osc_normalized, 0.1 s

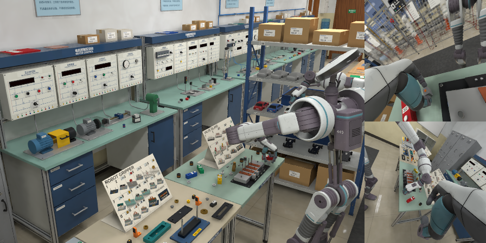R 598 -401 384, 0 0 -100, 17 99 0, 22, tips 24 29 133, 25 88 135, 9 54 92. L 540 -99 29, 0 1 -100, 71 71 0, 15, tips 21 -33 153, 23 -82 155, 9 -54 93. Base. Camera -1105 1653 1169, 81 -49 -34, -52 -86 0

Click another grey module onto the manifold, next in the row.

[0.000, 0.000, 0.000, 0.000, 0.000, 0.000, 0.63, 0.000, 0.000, 0.000, 0.000, 0.000, 0.000, 0.000, 0.000, 0.000, 0.000, 0.000, 0.000, 0.000, 0.000, 0.000, 0.84, 0.000, 0.000, 0.000, 0.001, 0.009, 0.000, 0.000, 0.000, 0.000, 0.000, 0.000, 0.000]
